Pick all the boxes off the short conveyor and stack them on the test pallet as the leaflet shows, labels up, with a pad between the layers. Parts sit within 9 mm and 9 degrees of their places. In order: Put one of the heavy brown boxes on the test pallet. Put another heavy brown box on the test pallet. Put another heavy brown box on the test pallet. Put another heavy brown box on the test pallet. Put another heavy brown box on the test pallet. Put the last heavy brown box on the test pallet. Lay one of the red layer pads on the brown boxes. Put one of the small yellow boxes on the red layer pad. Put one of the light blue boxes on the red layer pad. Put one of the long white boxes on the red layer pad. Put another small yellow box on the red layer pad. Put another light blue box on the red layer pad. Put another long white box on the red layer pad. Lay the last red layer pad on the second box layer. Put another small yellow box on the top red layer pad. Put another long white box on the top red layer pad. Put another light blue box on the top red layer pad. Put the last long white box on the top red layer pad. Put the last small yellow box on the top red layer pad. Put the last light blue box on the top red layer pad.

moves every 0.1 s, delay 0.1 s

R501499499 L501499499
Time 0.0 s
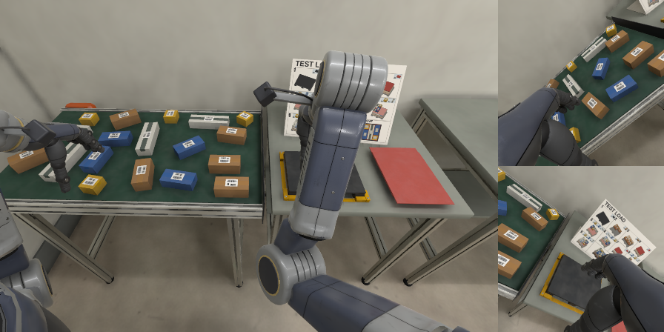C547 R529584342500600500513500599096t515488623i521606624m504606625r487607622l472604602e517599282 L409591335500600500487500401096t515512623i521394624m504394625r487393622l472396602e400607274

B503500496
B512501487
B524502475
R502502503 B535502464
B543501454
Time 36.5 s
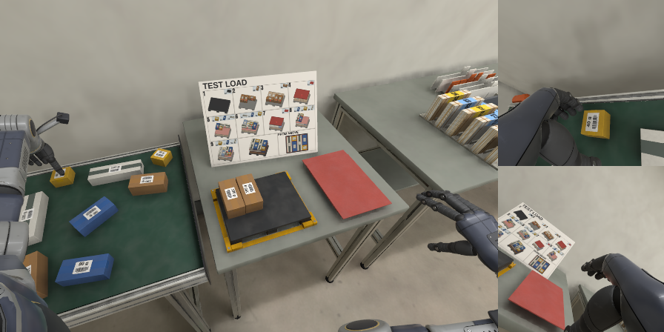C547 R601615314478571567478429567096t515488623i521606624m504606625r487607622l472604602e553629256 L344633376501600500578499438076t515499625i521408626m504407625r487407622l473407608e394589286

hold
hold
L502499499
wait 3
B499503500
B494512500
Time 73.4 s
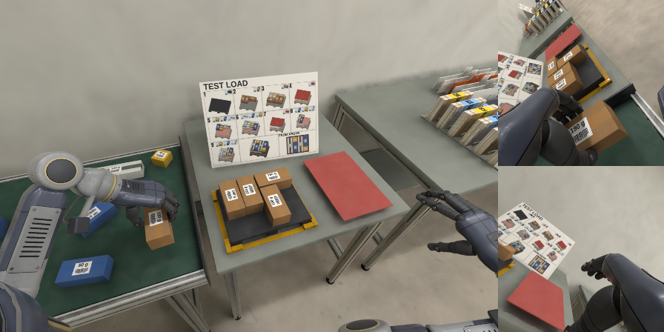C547 R601616314478571567478429567096t515488623i521606624m504606625r487607622l472604602e553629256 L446624322499600500406499466050t515487624i521422625m504422625r487422622l472425609e398613255

L548497512501501500500t500488499
L548498513501501500500i500506500e509494535
L548499515t500487499
L548499515501501499500
L549498515t500488499
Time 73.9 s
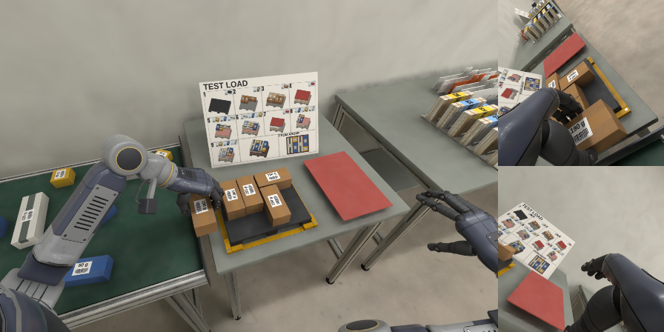C547 R601616314478571567478429567096t515488623i521606624m504606625r487607622l472604602e553629256 L475624331499600499405499469050t515487624i521422626m504422625r487422622l472425609e405609279

L548499515t500489499i500505499e520489536
L548500514t500490499
L546499515i500504499
L546498515501501500500
L547498516i500505500l500501500
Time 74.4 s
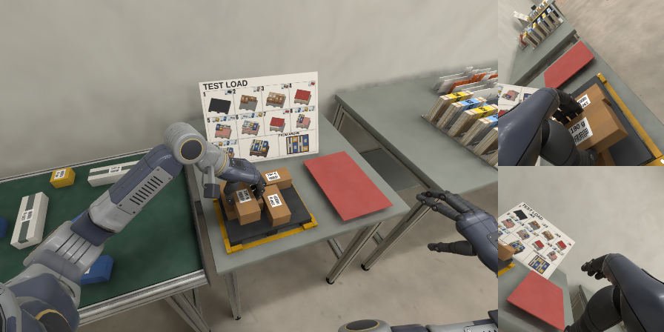C547 R601616314478571567478429567096t515488623i521606624m504606625r487607622l472604602e553629256 L499624338499600499405499470050t515487624i521422625m504422625r487422622l472425609e415605293

L548498516t500489499e533485527
L547499515
L546499514501500499500
L543500514i500505499
L538503514
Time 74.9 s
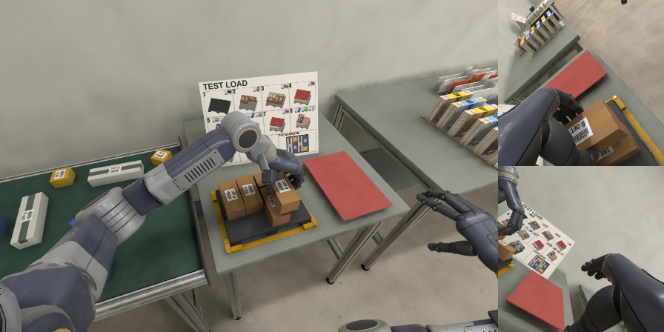C547 R601616314478571567478429567096t515488623i521606624m504606625r487607622l472604602e552629256 L528624346499600500404499471050t515487624i521422626m504422625r487422622l472425609e438596309

L526513510t500490499e522494505
L513522505
L502523502l500501500
L498519500t500489499
L498513500
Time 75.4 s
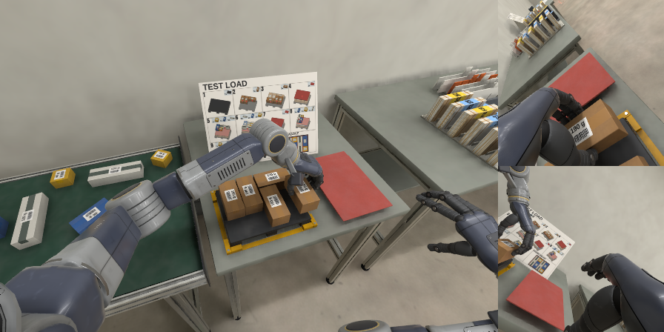C547 R600616314478571567478429567096t515488623i521606624m504606625r487607622l472604602e552629256 L538633350500600500404500471050t515487624i521422625m504422625r487422622l472426609e445597309

L499507500
L499502500
L499500499
hold
hold
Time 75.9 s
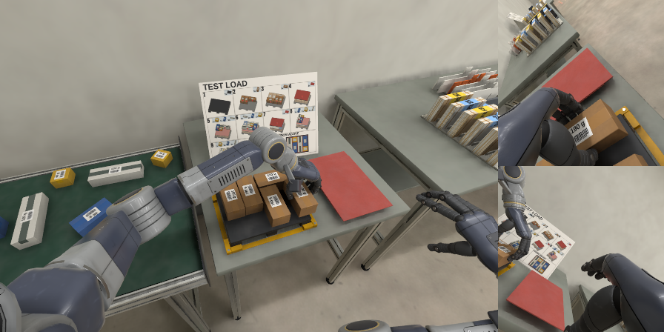C547 R600616314478571567478429567096t515488623i521606624m504606625r487607622l472604602e552629256 L538637350500600500404500471050t515487624i521422625m504422625r487422622l472426609e445598308

hold
hold
L498498499
hold
L498499499
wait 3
L499501500
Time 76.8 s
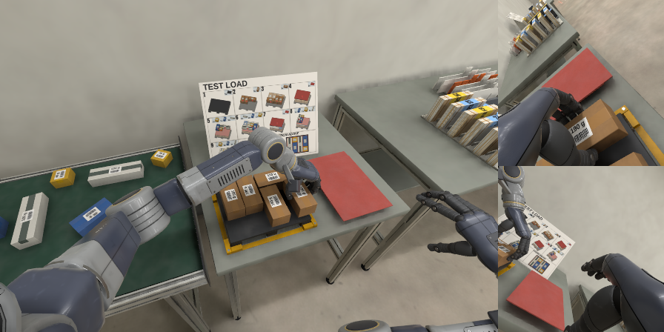C547 R600616314478571567478429567096t515488623i521606624m504606625r487607622l472604602e552629256 L537637350500600500404500471050t515487624i521422625m504422625r487422622l472426609e445598308

L499504500
L499506500
L499506500
L499505499
L499503499
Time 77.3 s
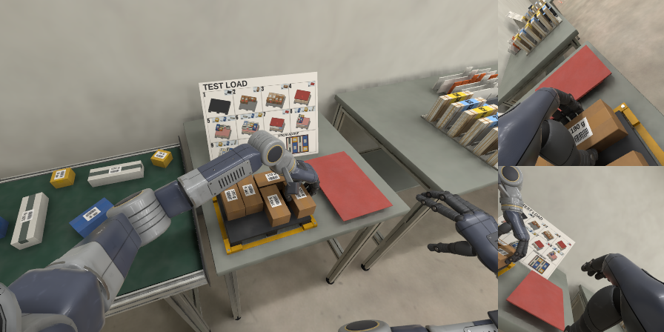C547 R600616314478571567478429567096t515488623i521606624m504606625r487607622l472604602e552629256 L537640351500600500404500471050t515487624i521422625m504422625r487422622l472426609e445600307

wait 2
L499500499t500492499i500504499m500503499r500501500
Lt500497500i500501500m500501500r500501500
Lt500501500i500499500m500499500r500499500l500499500
Lt500502500i500498500m500498500r500497500l500497500
Lt500503500i500497500m500496500r500496500l500496500
Li500497500
Lt500501500m500497500r500497500l500496500
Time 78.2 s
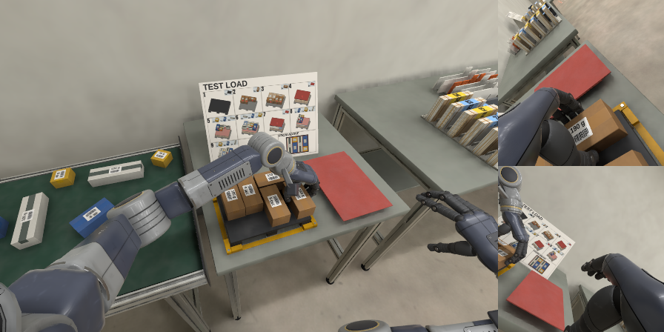C547 R600616314478571567478429567096t515488623i521606624m504606625r487607622l472604602e552629256 L537641351500600500404500471057t515490625i521419625m504419625r487419622l472422609e445600307

Ll500493500
Lt500499500i500499500
Ll500496500
hold
hold
L500498499499500504500
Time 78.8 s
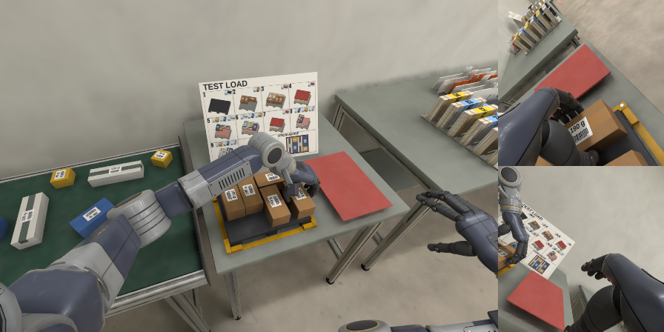C547 R600616314478571567478429567096t515488623i521606624m504606625r487607622l472604602e552629256 L537641351500600500404500471057t515490624i521417625m504417625r487417622l472415609e445600307

L501497500498500508500
L502496500497500510500
L502497499496500512500
L501496499496500513500
L501496500496500513500
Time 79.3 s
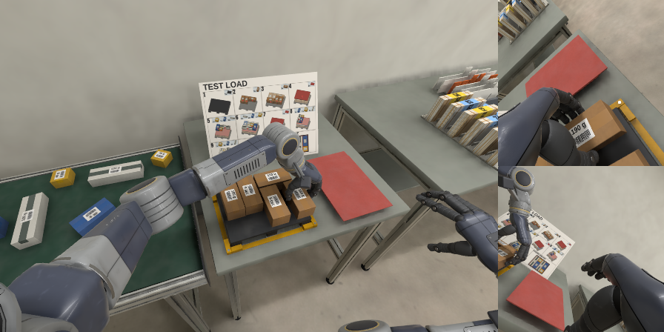C547 R600616314478571567478429567096t515488623i521606624m504606625r487607622l472604602e552629256 L537639351480598494406479472057t515490625i521417625m504417625r487417622l472415609e455591312

L501497500497499511500
L500497500498499509500
L496498498499500505500
L493499496
L491499497500500500500
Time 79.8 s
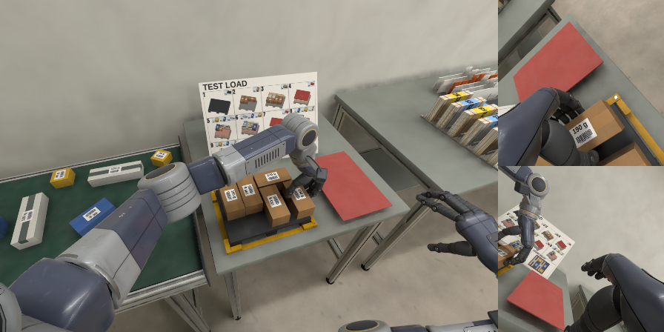C547 R600616314478571567478429567096t515488623i521606624m504606625r487607622l472604602e552629256 L536638350467594490410466472058t515490625i521417625m504417625r487417622l472415609e461586313

L491499497
L492499497e492500502
L493500497
hold
hold
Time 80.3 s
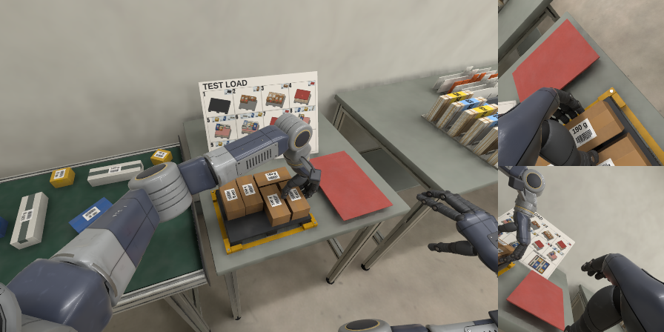C547 R600615314478571567478429567096t515488623i521606624m504606625r487607622l472604602e552629256 L533638349467594490410466472058t515490625i521417625m504417625r487417622l472415609e457587313

hold
L498499499
L497499498500499500500
hold
L497499498500499500500
Lm500501500
hold
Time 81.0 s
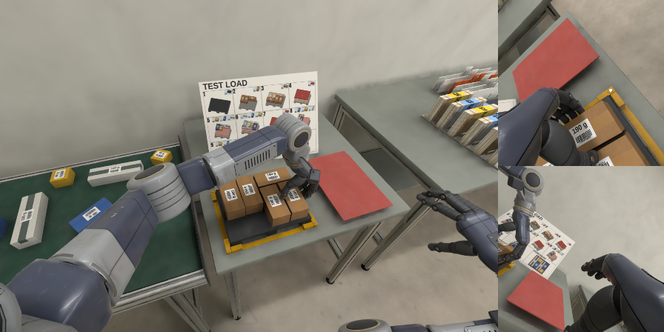C547 R600615314478571567478429567096t515488623i521606624m504606625r487607622l472604602e552629256 L532638349467594490411466471058t515490625i521417625m504417625r487417622l472415609e456587313

hold
L500495499t500508500i500492500m500491500r500491500l500493499
L499489499t500509500i500491500m500489500r500490500l500492499
L499479499
L495473498500498499500m500497500
L482474494501493498500l500499500
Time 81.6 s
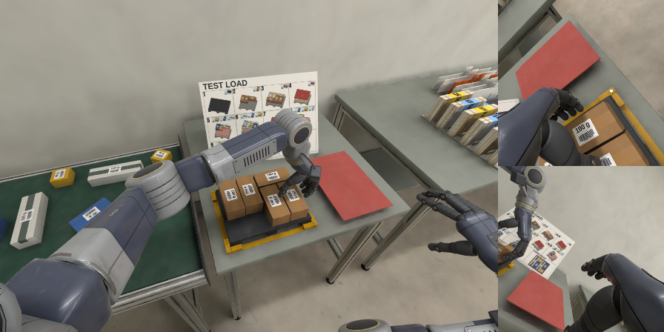C547 R600615314478571567478429567096t515488623i521606624m504606625r487607622l472604602e552629256 L532632349468594490411466471075t515498625i521408625m504407625r487407622l472407608e455584314

L467480490502489496500m500501500
L457490487502486495500e451514492
L452497485502483495500
L451500484502483495500
L451501485503483495500
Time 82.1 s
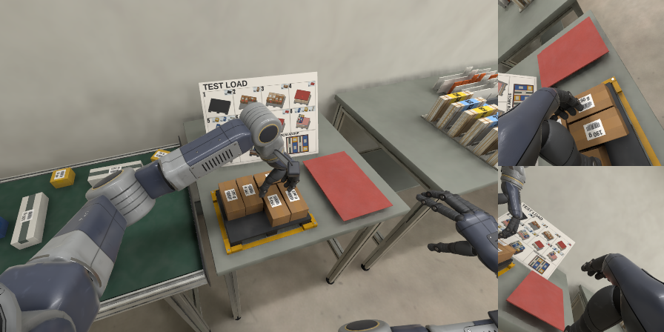C547 R601616314478571567478429567096t515488623i521606624m504606625r487607622l472604602e553629256 L513625343479597487418475448076t515499624i521408625m504407625r487407622l472407608e430594308

L451501485504483496500e457522469
L451501484504483496500
L451501484504483496500
L451501484504483496500e469520456
L451501484504483497500
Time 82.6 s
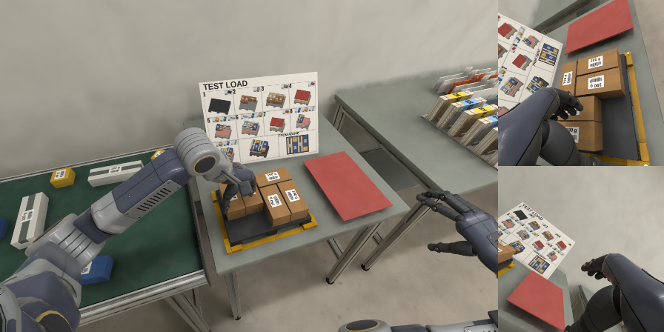C547 R601616314478571567478429567096t515488623i521606624m504606625r487607622l472604602e553629256 L490626336491599490436486425076t515499624i521408625m504407625r487407622l472407608e413604292

L451501484504484498500
L450501483504484498500
L448501482504483498500e490517440
L448501483504484499500
L449502484503485500500
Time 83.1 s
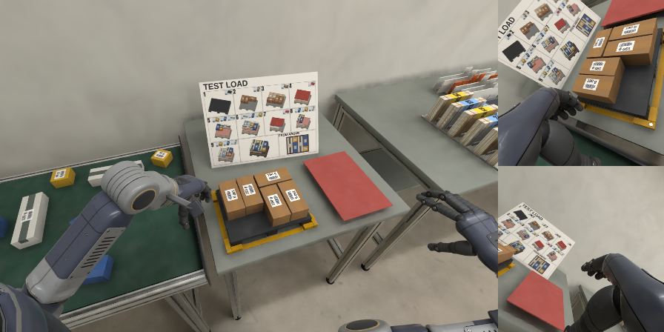C547 R601616314478571567478429567096t515488623i521606624m504606625r487607622l472604602e553629257 L460626327500600498465498406076t515499624i521408625m504407625r487407622l472407608e402616255

L448503486502485500500e504506448
L450503489502486500500
L463502492501491501500
L478501495500495501500
L485501497500496500500e511506492
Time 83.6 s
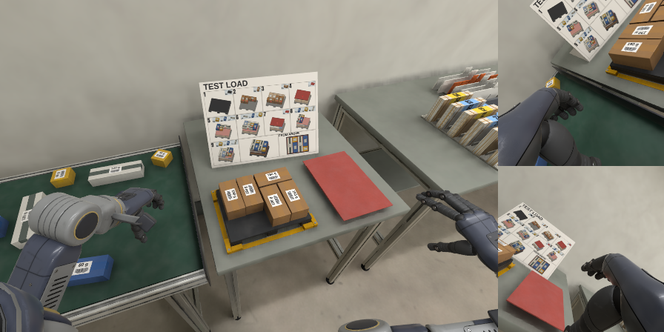C546 R601615314478571567478429567096t515488623i521606624m504606625r487607622l472604602e553629257 L437627322501600502487502401076t515499624i521408625m504407625r487407622l472407608e405619236

L485498499501496500500e531519500
L485497499502497501500e560533512
L486501495500497501500e564529514
L486504493499496500500e540515508
L475502493500493500500e524507504
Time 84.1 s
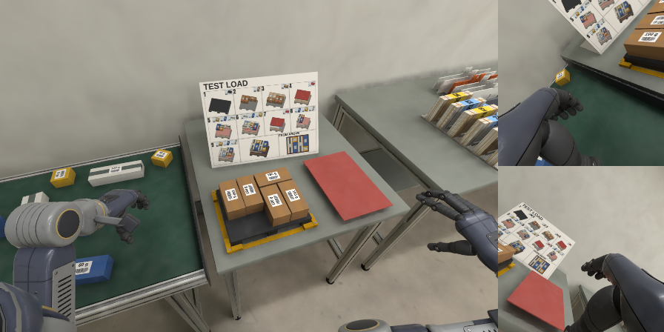C547 R601616314478571567478429567096t515488623i521606624m504606625r487607622l472604602e553629257 L429627321500600504493504400076t515499624i521408625m504407625r487407622l472407608e426629237

L459501490501489500500e520505505
L450501488501488500500e515503506
L448501488501487501500e505502507
L448501488502487501500e500501507
L448502487502487501500e497500507
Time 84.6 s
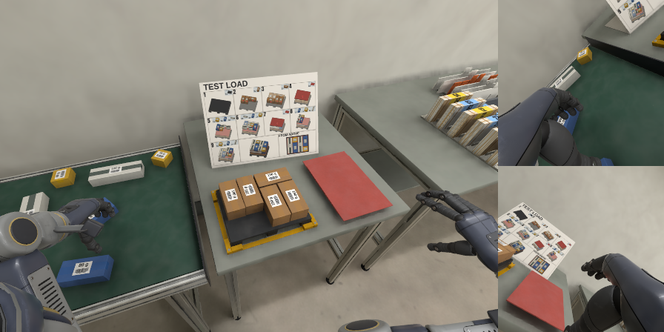C547 R601616314478571567478429567096t515488623i521606624m504606625r487607622l472604602e553629257 L408628316500600505512505401076t515499624i521408625m504407625r487407622l472407608e435632240

L448503487501486501500e494499509
L448503488501486501500e492499510
L448502490502487501500e489498512
L448501490502487501500
L448501489502486501500
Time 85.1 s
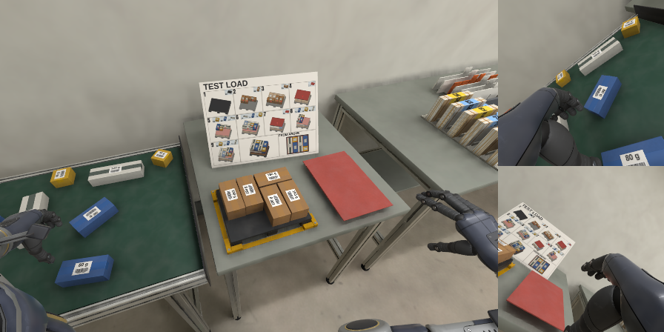C547 R601616314478571567478429567096t515488623i521606624m504606625r487607622l472604602e553629257 L379629310498600508536508407076t515499624i521408625m504407625r487407622l472407608e431631245

L447501486501486502500
L447501486501487502500
L448501487502487502500
L449501488502486502500
L450501489501486502500
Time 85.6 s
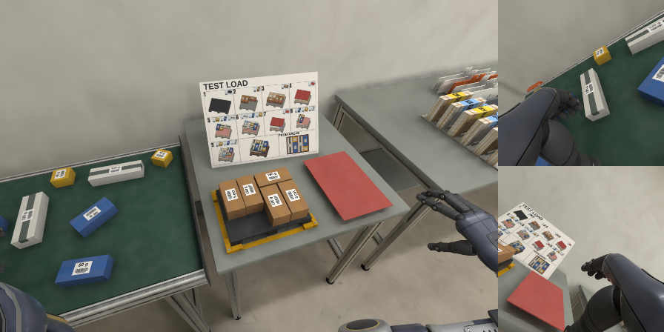C547 R601615314478571567478429567096t515488623i521606624m504606625r487607622l472604602e553629257 L350630304494599509558511419076t515499624i521408625m504407625r487407622l472407608e420628247

L450501489501487502500
L449502488501487502500
L449501488501487502500
L449500489501487502500
L453500490501487502500e477483502
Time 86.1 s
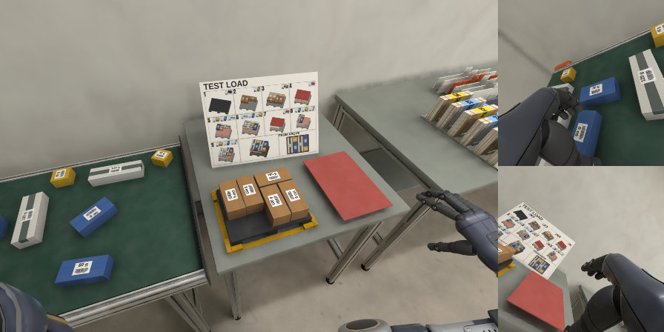C547 R601615314478571567478429567096t515488623i521606624m504606625r487607622l472604602e553629257 L319632298489599509577514438076t515499624i521408625m504407625r487407622l472407608e405619250

L459500491501489502500
L466500492501491502500
L474499494500492502500
L482499496500495502500
L489498498500497501500
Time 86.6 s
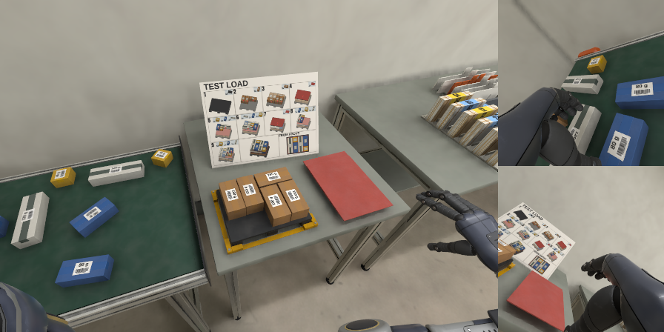C547 R601616314478571567478429567096t515488623i521606624m504606625r487607622l472604602e553629257 L301632294486599508587516452076t515499624i521408625m504407625r487407622l472407608e398612251

L495498498500498501500
hold
hold
hold
L500499499
B499502500
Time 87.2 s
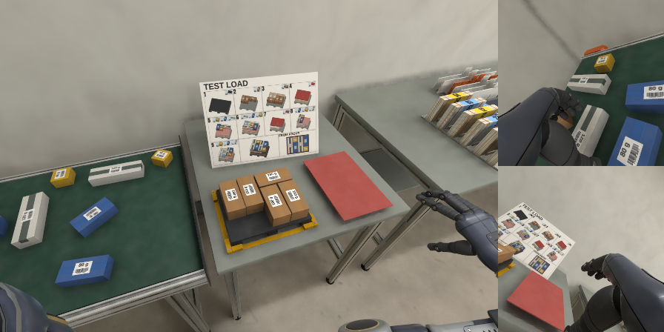C547 R601616314478571567478429567096t515488623i521606624m504606625r487607622l472604602e553629257 L297632294485599508588517455076t515499624i521408625m504407625r487407622l472407608e396611252

B496509500
B490521500
B483534500
B478544500
B475551500
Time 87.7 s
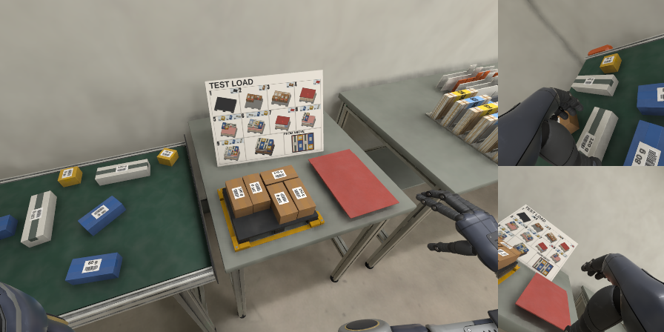C547 R600616314478571567478429567096t515488623i521606624m504606625r487607622l472604602e551629256 L296631293484598507588517455076t515499624i521408625m504407625r487407622l472407608e394611251

B473553500
B474552499
B477546499
B481538500
B486527500
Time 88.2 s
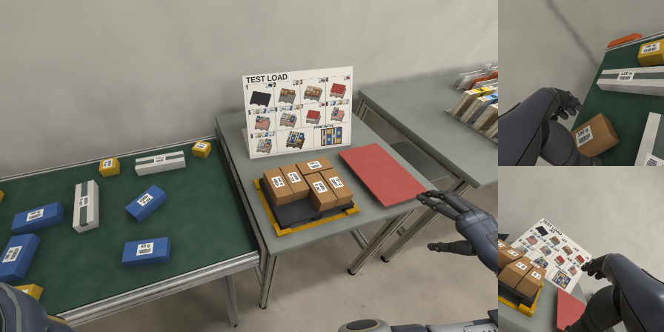C546 R601615314479571567478429567096t515488623i521606624m504606625r487607622l472604602e552629257 L298632294485599508588517455076t515499624i521408625m504407625r487407622l472407608e395611251

L504497500 B493514500
hold
hold
hold
hold
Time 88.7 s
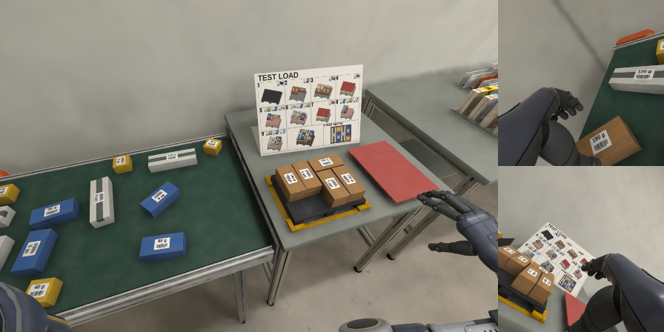C547 R601616314478571567478429567096t515488623i521606624m504606625r487607622l472604602e553629257 L298631294485599508588517455076t515499624i521408625m504407625r487407622l472407608e396611252

hold
hold
hold
hold
L502503499
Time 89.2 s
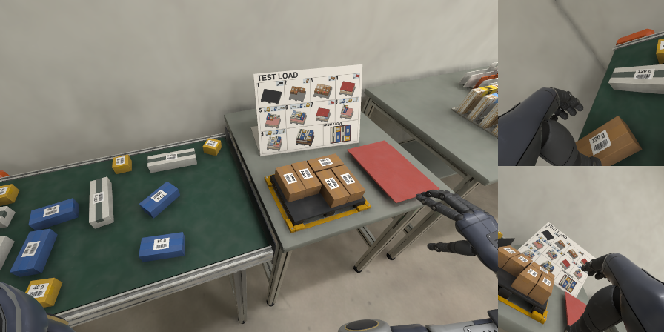C547 R601616314478571567478429567096t515488623i521606624m504606625r487607622l472604602e553629257 L297632294485599508588517455076t515499624i521408625m504407625r487407622l472407608e396611252

L501508499
L500516499
L501521499
L501524500
L501523500
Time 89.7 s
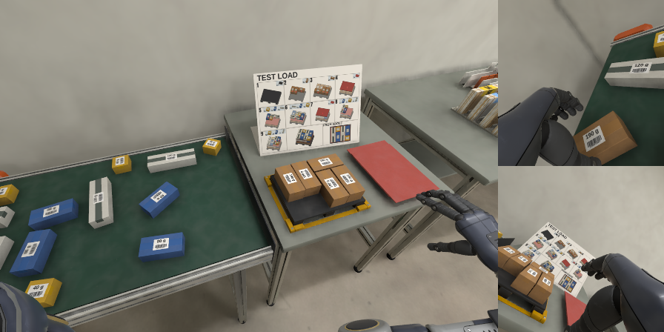C547 R601615314478571567478429567096t515488623i521606624m504606625r487607622l472604602e553629257 L297640294485599508588517455076t515499624i521408625m504407625r487407622l472407608e398613252

L501520499
L500515499
L500510499
L501505499
L501502499
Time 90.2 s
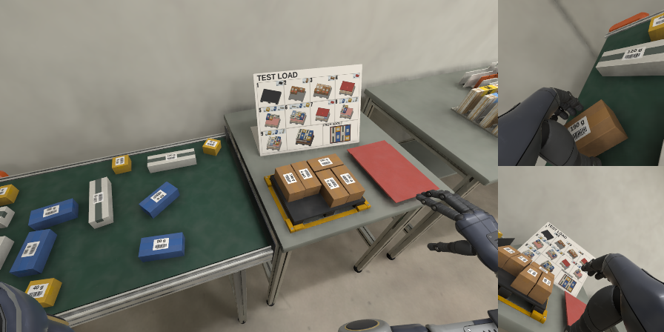C547 R601616314478571567478429567096t515488623i521606624m504606625r487607622l472604602e553629257 L297649294485599508588517455076t515499624i521408625m504407625r487407622l472407608e400614252

L501500499
hold
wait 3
L502499499
hold
hold
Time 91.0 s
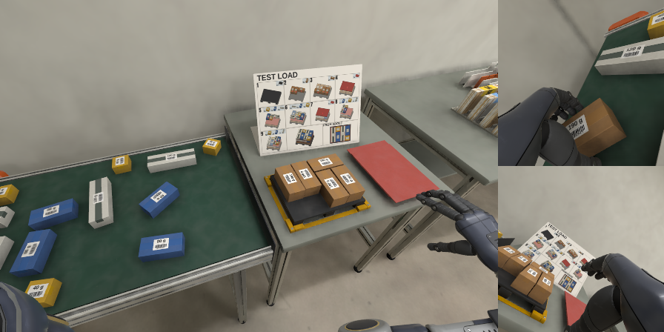C547 R601616314478571567478429567096t515488623i521606624m504606625r487607622l472604602e553629257 L298650294485599508588517455076t515499624i521408625m504407625r487407622l472407608e400615252

hold
Lt500492500i500509500m500508500r500508500l500509501
Lt500488500i500513500m500512500r500512500l500512501
Lt500489500i500513500m500512500r500512500l500508501
Lt500491500i500505500m500505500r500505500l500504500
Lt500497500i500499500m500505500r500504500
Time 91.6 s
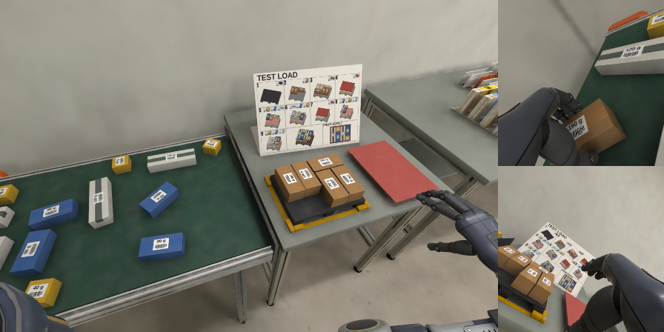C547 R601616314478571567478429567096t515488623i521606624m504606625r487607622l472604602e553629257 L298649294485599508588517455053t515488625i521420625m504419626r487419622l472418609e400615252

Li500502500m500501500r500506500l500505500
Lt500491499i499507499m500503499r500502500
Lt501482498i499511499m500504499r501502500
Lt501480497m500505499r501503499l501500500
Lt501479497i500512499m500507499
hold
Lt500480497r500502500l499500500
L501499499t500482497i500510499m500505499
